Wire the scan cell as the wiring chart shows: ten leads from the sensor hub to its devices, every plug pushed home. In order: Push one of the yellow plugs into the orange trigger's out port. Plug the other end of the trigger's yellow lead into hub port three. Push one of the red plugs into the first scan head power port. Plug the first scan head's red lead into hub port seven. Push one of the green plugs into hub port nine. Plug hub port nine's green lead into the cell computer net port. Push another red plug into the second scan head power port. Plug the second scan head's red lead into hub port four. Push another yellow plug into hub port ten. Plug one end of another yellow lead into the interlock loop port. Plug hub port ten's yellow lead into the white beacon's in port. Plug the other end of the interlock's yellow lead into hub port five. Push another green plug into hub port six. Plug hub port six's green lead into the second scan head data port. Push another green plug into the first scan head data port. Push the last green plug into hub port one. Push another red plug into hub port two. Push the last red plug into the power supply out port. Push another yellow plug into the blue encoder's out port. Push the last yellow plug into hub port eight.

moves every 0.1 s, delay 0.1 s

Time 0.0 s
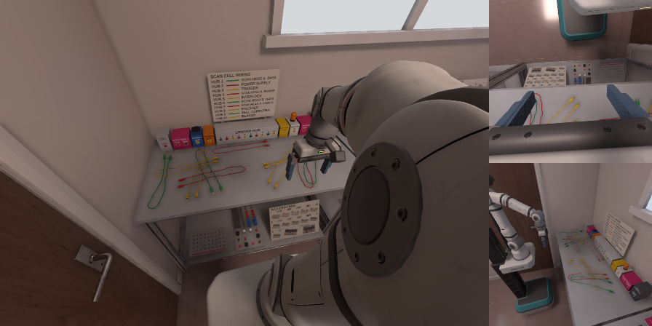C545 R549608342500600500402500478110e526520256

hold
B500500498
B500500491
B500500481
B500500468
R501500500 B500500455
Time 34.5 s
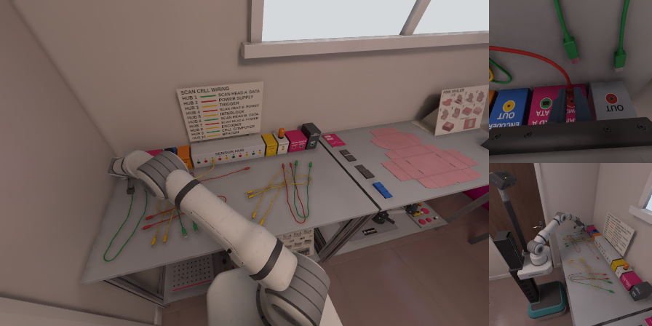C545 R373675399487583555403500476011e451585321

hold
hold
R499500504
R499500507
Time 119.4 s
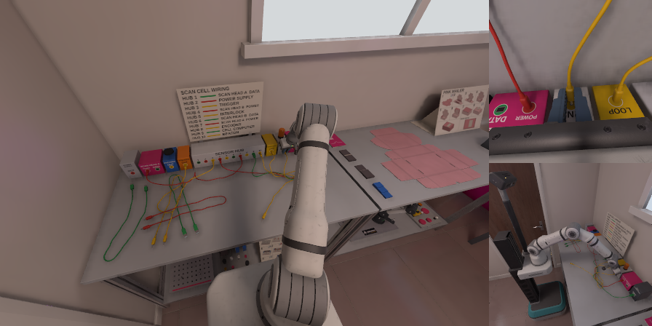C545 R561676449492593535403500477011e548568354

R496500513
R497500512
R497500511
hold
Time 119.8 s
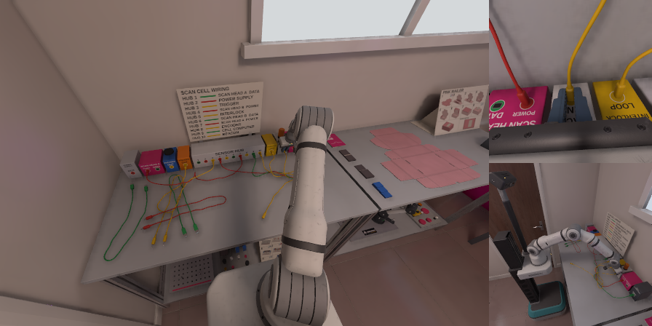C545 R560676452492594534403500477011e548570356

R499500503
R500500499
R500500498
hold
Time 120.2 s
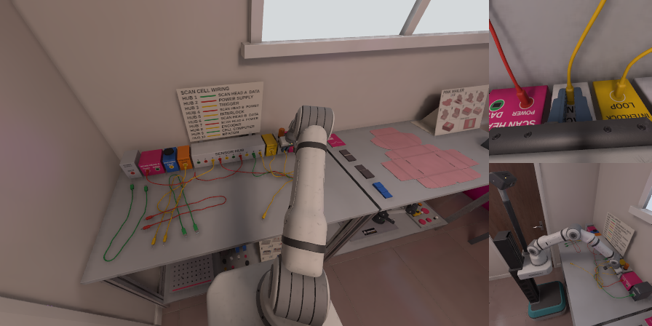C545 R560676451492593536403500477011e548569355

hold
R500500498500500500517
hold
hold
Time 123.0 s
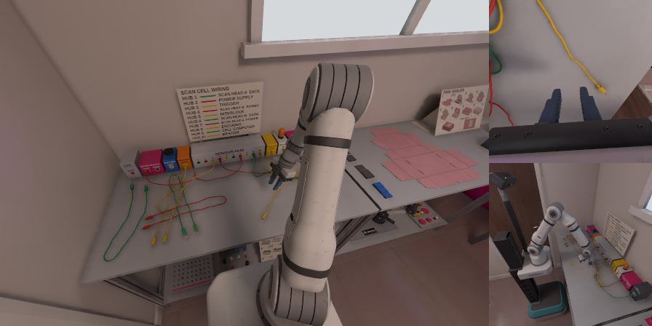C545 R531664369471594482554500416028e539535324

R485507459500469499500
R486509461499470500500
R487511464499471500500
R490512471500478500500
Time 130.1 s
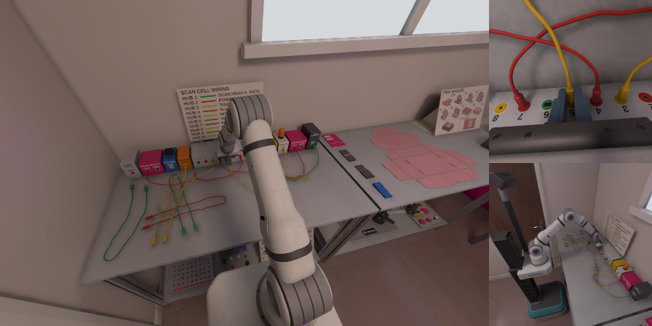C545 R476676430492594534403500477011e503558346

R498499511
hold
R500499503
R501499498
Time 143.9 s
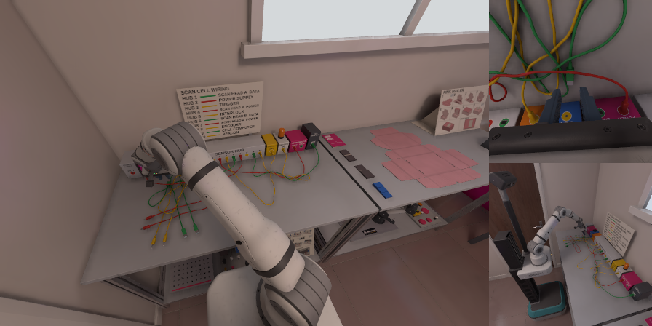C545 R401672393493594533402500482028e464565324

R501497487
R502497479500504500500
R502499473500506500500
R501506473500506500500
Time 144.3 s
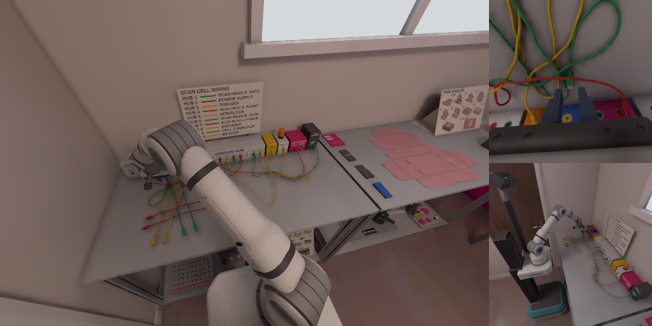C545 R401671387495594534401499486023e464561319

R501515477500505500500
R501521490
R500521502
R499514511
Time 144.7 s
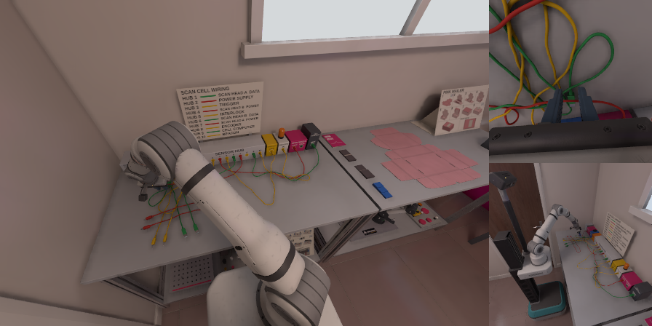C545 R402677380497594534400499491023e462563318

R498504516
R498499517
R499498518
R499499518
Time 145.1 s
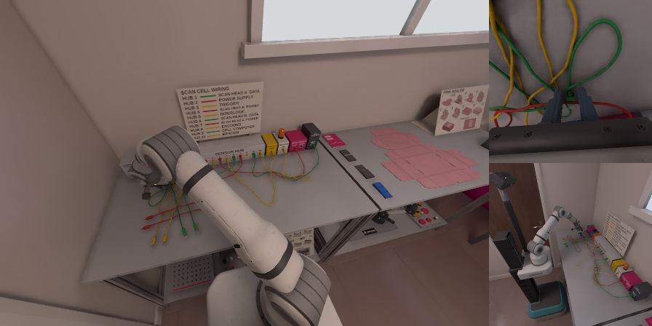C545 R401679386497594534400499491023e461567322

R499500517
R498504514
R499508511
R500509506
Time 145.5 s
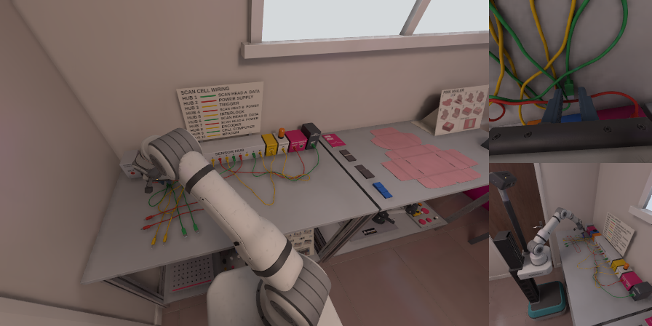C545 R400681393497594534400500491023e461572326

R500507502
hold
hold
hold
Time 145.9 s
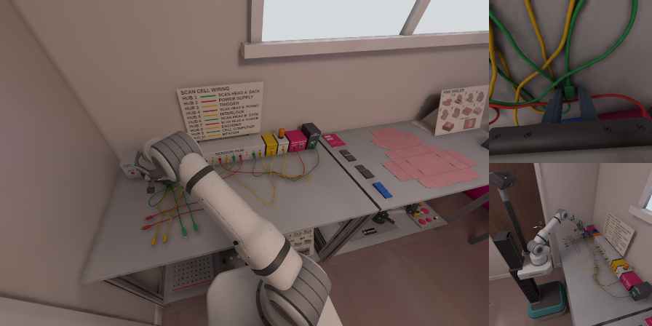C545 R400683394497594534400499491023e460573326

R500500500500500500490
R500500500500500500490
R500500500500500500490
R500500500500500500493
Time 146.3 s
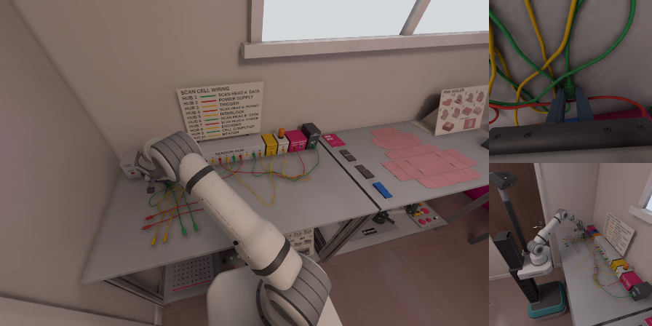C545 R400683394497594534400499491015e460573326

R500500500500500500493
R500500500500500500493
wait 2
R499499494
R497498488
R496497481
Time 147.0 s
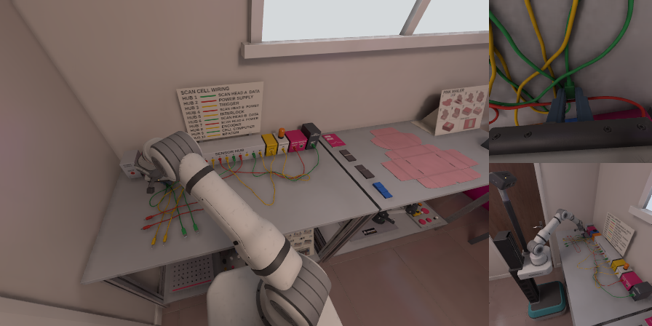C545 R400683392497594534400500491014e460572325

R495496476
R494496473
R494496473
R494496474
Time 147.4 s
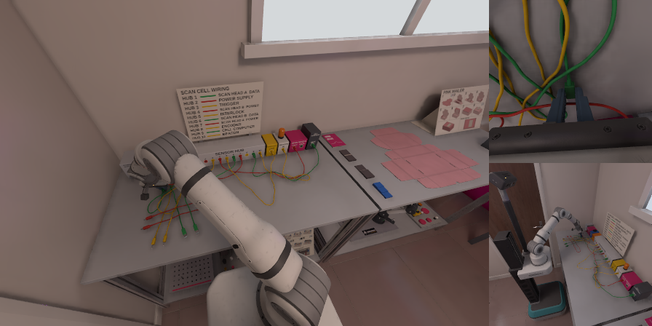C545 R398682382497594534400499491014e459568319

R495494476
R501488484
R510481496
R528476507
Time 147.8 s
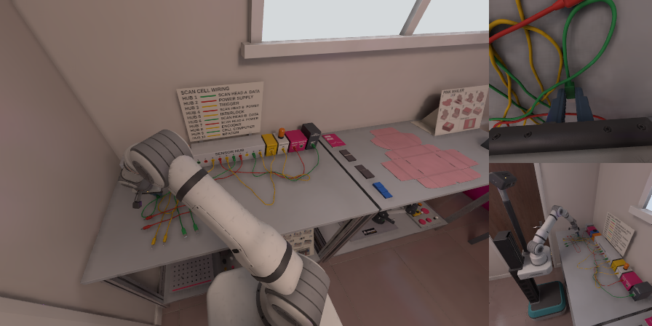C545 R397678374497594534400499491014e461562315

R544474513
R553477517500499500500
R556483518500498499500
R556488520
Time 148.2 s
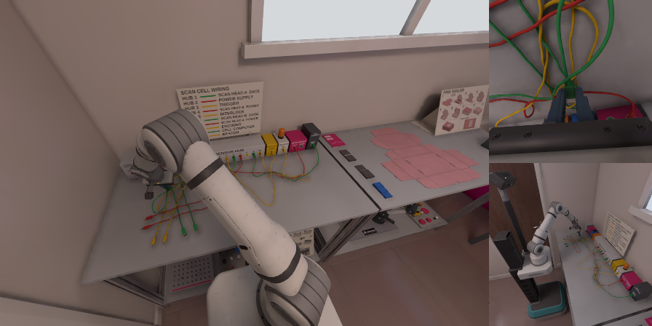C545 R416668380496594534400499490014e474549316

R557490521501499499500
R557492521501499500500
R557493520500499500500
R557494521500499500500
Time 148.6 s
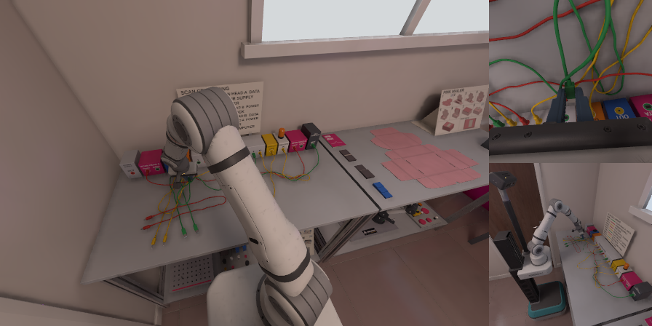C545 R441664389495594535401499488014e488542319

R557496522500499499500
R557496522500499499500
R557497522501499500500
R557498521501498500500
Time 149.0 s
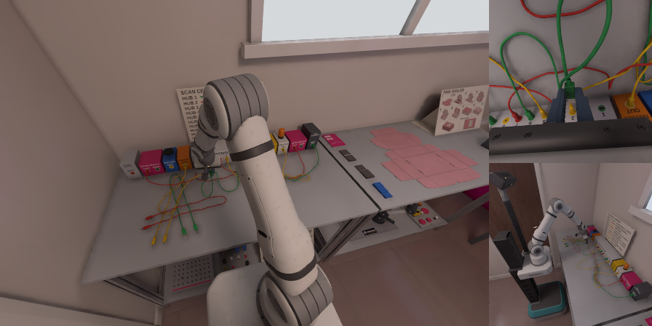C545 R466662398495594534401499486014e502538323

R556498521
R555498521500499499500
R555499522500499499500
R555500522500499500500
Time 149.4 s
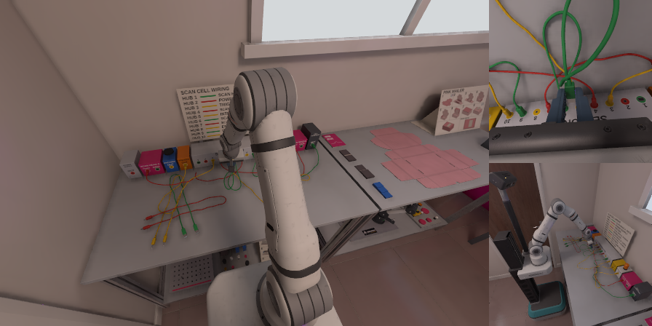C545 R490661407494594535401500484014e513538327

R555501522500499500500
R555501522501498500500
R555501522
R556501522501499499500
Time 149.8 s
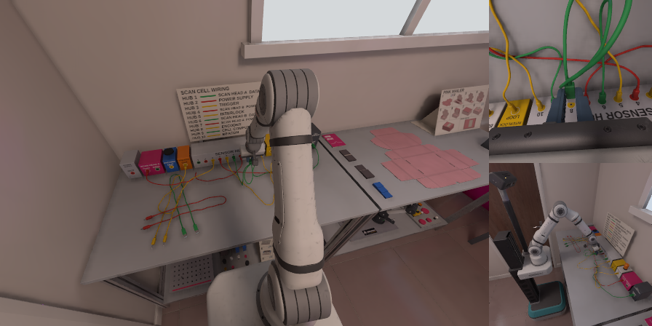C545 R514662417493593535402499482014e525541332

R556502522500499499500
R556503523500499500500
R556504523501499500500
R556505523501498499500
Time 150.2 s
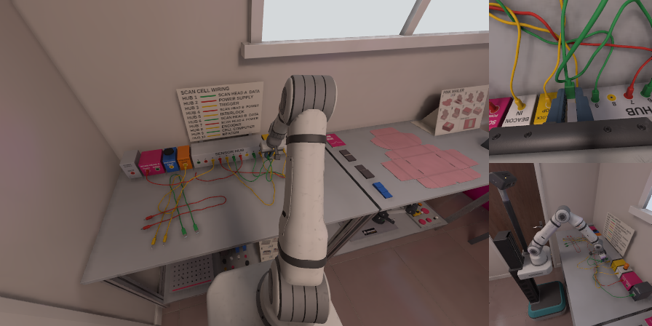C545 R538663427492593535402499481014e537546338

R556505524
R556506524500499500500
R556507524
R555508524501499500500
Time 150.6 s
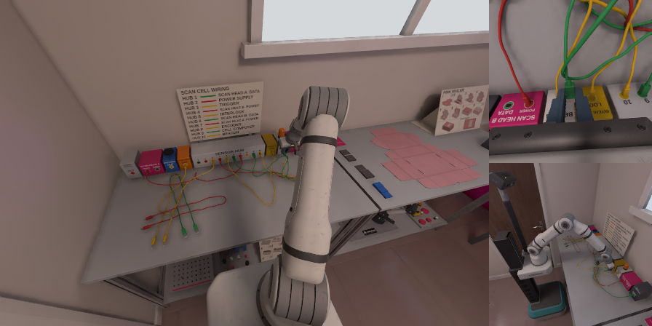C545 R563666437492593535402500478014e550556345

R554509525
R551512525
R545514523
R530514518
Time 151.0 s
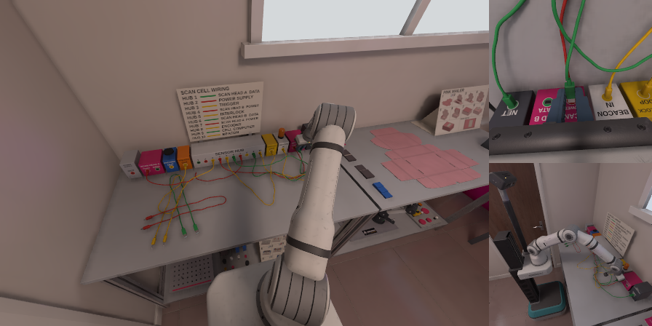C545 R585670448491593535403499477014e562572352

R515511512
R505506506
hold
hold
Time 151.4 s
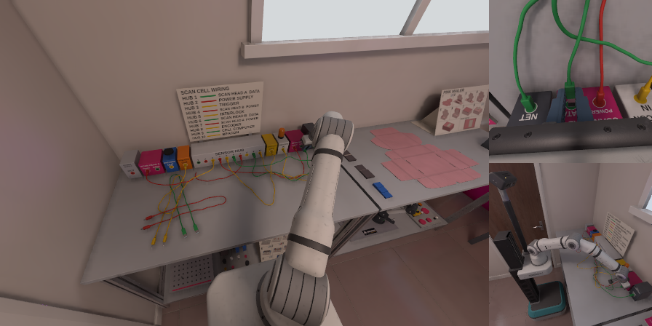C545 R592674453492593536403500478014e564578355

R500500499
hold
R500501502500499500500
R499501505500499499500
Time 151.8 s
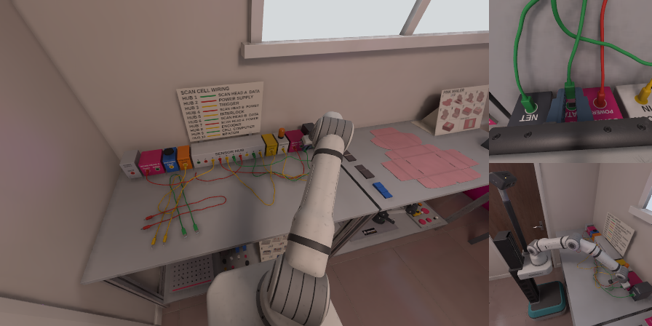C545 R592675453491593536403500477014e564579355

R498502507
R498500507
R498500507
R498500508
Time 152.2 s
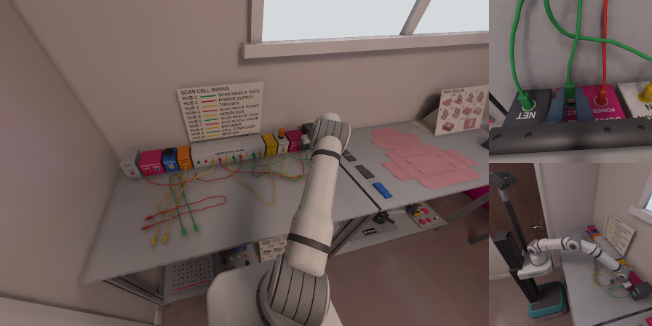C545 R591675456492593536403501477014e564582357

R498500509
R497500510
R497500511
R497500513
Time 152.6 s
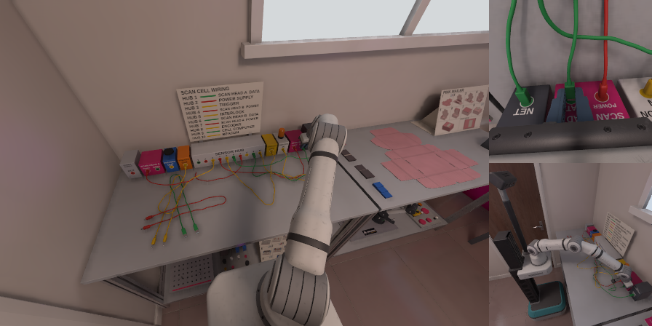C545 R590675459492594534403500477014e563585359

R497500512
hold
R499501505
R500501500
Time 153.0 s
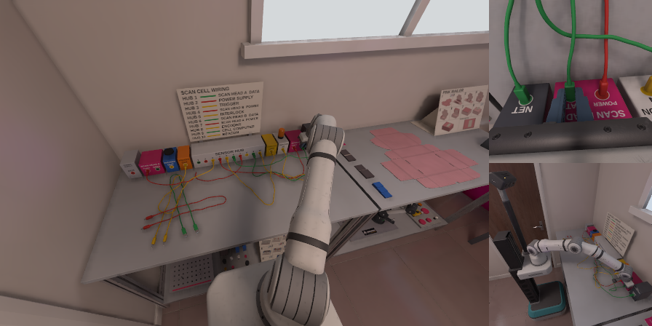C545 R590675460492594534403500477014e563586359

R500501498
hold
hold
R500500501
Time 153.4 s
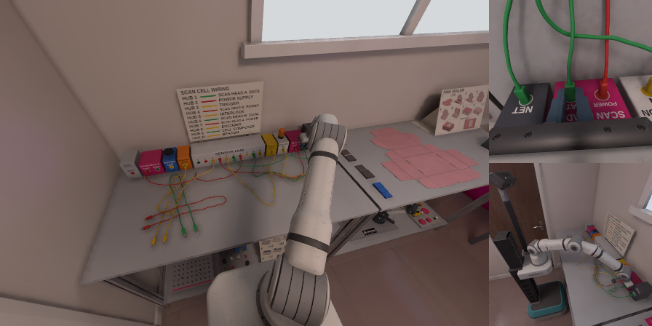C545 R590675459492593536403501477014e563584358

R499500504
R498500506
R498500508
R498501509
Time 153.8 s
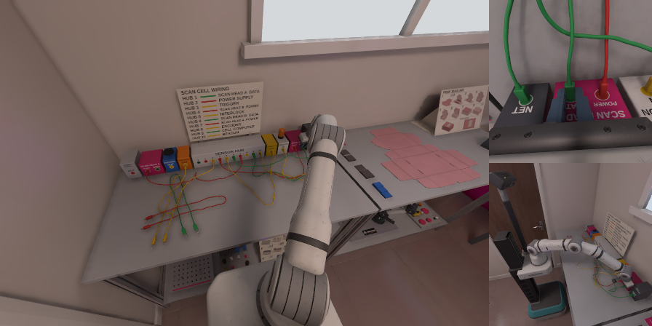C545 R590675460492594534403500477014e563586359

R498501508
R499501503
R500501499
R501501498
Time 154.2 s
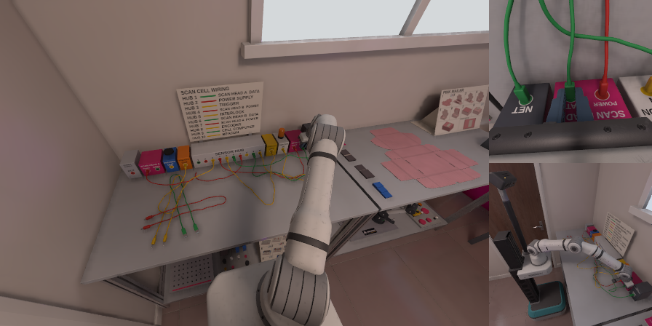C545 R590675459492593535403501477014e563585358

hold
hold
R500500498499500500514
hold
hold
